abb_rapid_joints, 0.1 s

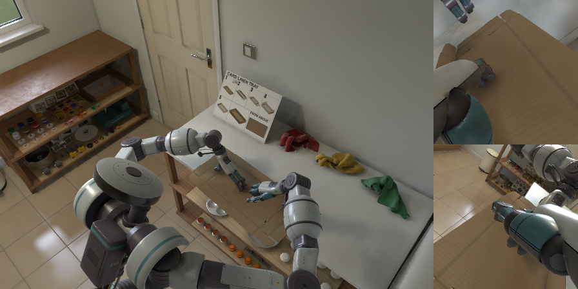R joints 115 59 -78 103 122 -73 -61, 666 -207 893, -1 8 -100, -17 98 8, 0, tips 83 118 99, 33 100 130, 7 105 137. L joints 95 43 -62 102 95 -71 -42, 698 74 797, 2 -2 -100, 3 100 -2, 119, tips 21 44 130, 30 -159 130, 6 -159 132. Torso joints 306. Base. Camera -144 -809 2293, 47 53 -71, 71 -70 -6
T_ROB_R: MoveAbsJ [114.9,59.4,-78.1,102.7,121.6,-72.5,-61.5], vmax, fine, tool0;
T_ROB_R: g_MoveTo 0.0;
T_ROB_R: Set_thumb [83.3,117.6,98.8];
T_ROB_R: Set_index [32.8,100.0,130.0];
T_ROB_R: Set_middle [6.9,104.8,137.5];
T_ROB_L: MoveAbsJ [95.3,42.9,-61.6,101.7,94.7,-71.2,-42.4], vmax, fine, tool0;
T_ROB_L: g_MoveTo 119.0;
T_ROB_L: Set_thumb [21.2,44.4,130.0];
T_ROB_L: Set_index [30.3,-159.5,130.4];
T_ROB_L: Set_middle [5.8,-159.0,131.8];
Set_torso [306.3];
Set_base [0.0,0.0,0.0];

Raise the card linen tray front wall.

T_ROB_R: MoveAbsJ [114.4,57.1,-77.8,101.5,123.8,-78.3,-68.4], vmax, fine, tool0;
T_ROB_R: Set_thumb [83.8,117.2,98.9];
T_ROB_R: Set_index [32.8,100.2,130.0];
T_ROB_R: Set_middle [6.9,105.0,137.5];
T_ROB_L: MoveAbsJ [95.1,42.2,-63.2,100.4,92.9,-71.8,-41.6], vmax, fine, tool0;
T_ROB_L: Set_thumb [22.3,30.3,139.3];
T_ROB_L: Set_index [29.9,-159.4,130.1];
T_ROB_L: Set_middle [3.8,-138.0,141.8];
